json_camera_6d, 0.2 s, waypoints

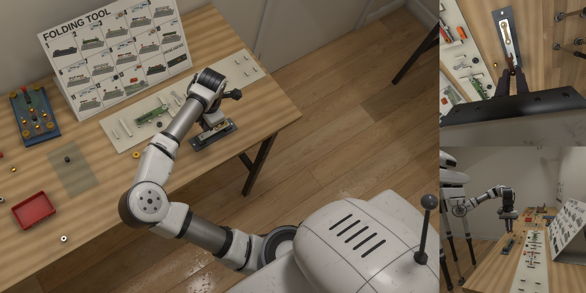R -45 -64 1346, -10 43 90, 55 78 -31, 13. Base. Camera 2143, 10 -43 -90
{"arm": {"position": [-0.045, -0.064, 1.346], "rotation": [0.828, -0.465, 0.313, 0.552, 0.776, -0.307], "gripper": 0.013}, "base": [0.000, 0.000, 0.000]}

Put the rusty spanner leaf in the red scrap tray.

{"arm": {"position": [-0.054, -0.060, 1.344], "rotation": [0.828, -0.465, 0.313, 0.552, 0.775, -0.307], "gripper": 0.009}, "base": [0.000, 0.000, 0.000]}
